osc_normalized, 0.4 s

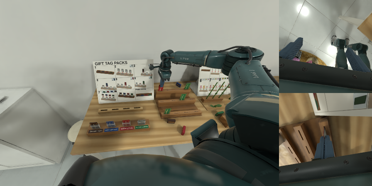R 501 -432 123, 0 0 -100, 92 -38 0, 0. L 352 378 213, 0 0 -100, 0 -100 0, 110. Base. Head -28 42. Camera 103 -39 531, 65 -35 -67, -47 -88 0

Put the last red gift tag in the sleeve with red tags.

[0.003, -0.003, 0.147, 0.000, 0.000, 0.000, 1.00, 0.000, 0.000, 0.000, 0.000, 0.000, 0.000, -1.00, 0.000, 0.000, 0.000, 0.000, 0.000]
